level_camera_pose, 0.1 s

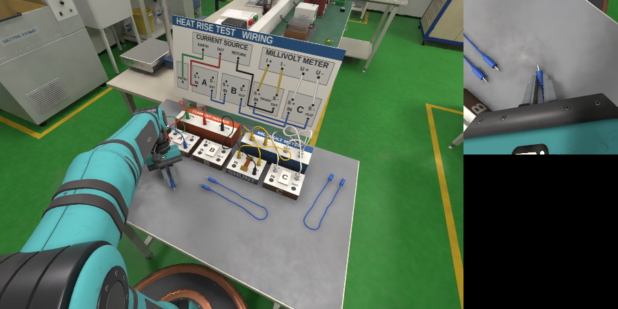R -200 658 433, 19 90 -39, -90 0 -43, 12. Camera 1484, 1 76 65, 100 -2 0
R450665358519590461410500457012

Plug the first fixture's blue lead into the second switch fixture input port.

R452653360510593464403500475000
